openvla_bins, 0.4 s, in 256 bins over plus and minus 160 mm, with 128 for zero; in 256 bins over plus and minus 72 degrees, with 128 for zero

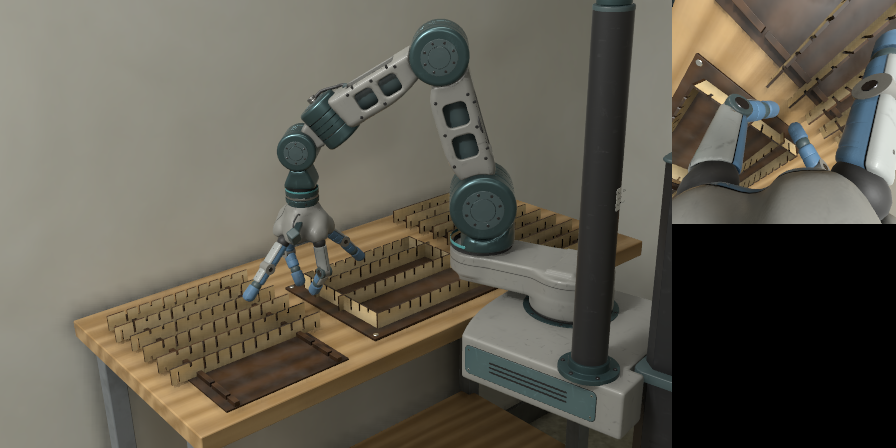R -54 107 1631, 3 92 39, -61 -29 74, 25, tips 0 -22 157, 124 0 138, 0 22 158, -124 0 138. Base. Camera 776, -4 -93 -37

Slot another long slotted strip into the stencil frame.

76 156 68 127 129 127 40 128 128 128 128 128 128 128 128 128 128 128 128 128 128 128
